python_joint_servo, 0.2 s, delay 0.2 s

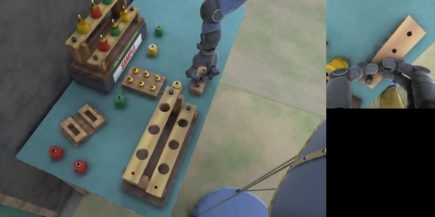R joints 83 45 -121 109 -58 -15 -86, 618 -279 38, -1 0 -100, -55 -83 1, 8, tips 0 -17 159, 15 14 160, -15 13 160. Torso joints 891. Base. Camera 289 363 944, 33 -38 -86, -73 -68 2
arm.servo_j([1.457, 0.788, -2.110, 1.902, -1.008, -0.265, -1.493])
arm.gripper.move(0.008)
arm.move_thumb(0.000, -0.017, 0.159)
arm.move_index(0.015, 0.014, 0.160)
arm.move_middle(-0.015, 0.013, 0.160)
torso.move(0.891)
base.move(0.000, 0.000, 0.000)

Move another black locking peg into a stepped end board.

arm.servo_j([1.481, 0.799, -2.100, 1.929, -1.035, -0.254, -1.475])
arm.gripper.move(0.005)
arm.move_thumb(0.000, -0.015, 0.158)
arm.move_index(0.015, 0.011, 0.160)
arm.move_middle(-0.015, 0.011, 0.159)
